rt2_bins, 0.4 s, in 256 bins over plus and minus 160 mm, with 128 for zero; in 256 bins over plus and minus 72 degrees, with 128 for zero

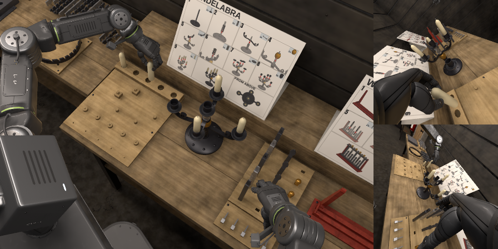R 471 -225 324, 0 0 -100, 44 90 0, 81, tips 13 -10 103, 18 89 104, 3 89 105, -11 90 102, -24 88 86. L 533 375 207, 1 -1 -100, -51 86 -1, 14, tips 12 -26 103, 21 -54 105, 5 -51 104, -8 -36 47, -18 -35 43. Base. Camera 188 -290 1190, 28 37 -89, 80 -59 1

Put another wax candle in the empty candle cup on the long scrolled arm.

0 128 128 128 128 128 128 0 128 128 128 128 128 128 128 128 128 128 128 128 128 128 128 127 58 152 128 128 125 255 128 128 128 128 128 128 128 128 128 128 128 128 128 128 128 128 128 128
